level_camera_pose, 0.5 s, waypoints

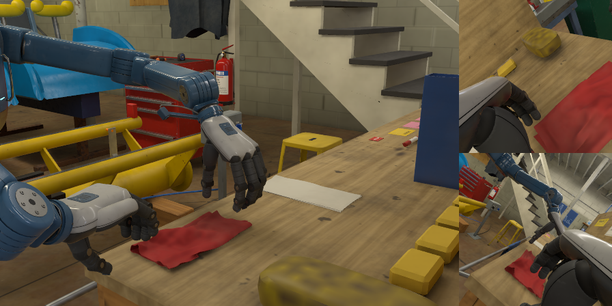R -212 413 801, 20 87 45, 40 -49 77, 60, tips 21 26 176, 30 107 178, 6 107 178, -17 108 173, -39 110 155. L -8 420 1064, 0 100 -2, -69 1 72, 94, tips 21 8 177, 29 -107 178, 6 -107 178, -18 -108 173, -39 -110 155. Camera 1345, 0 28 96, 100 1 0
R447603450520587545540451577060t500500500i500500500m500500500r500500500l500500500 L498605516500600498431501572094t500500500i500500500m500500500r500500500l500500500

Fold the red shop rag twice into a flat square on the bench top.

R450599454523591535567459562059i500499500 L498605516500600498431501572075t501480499
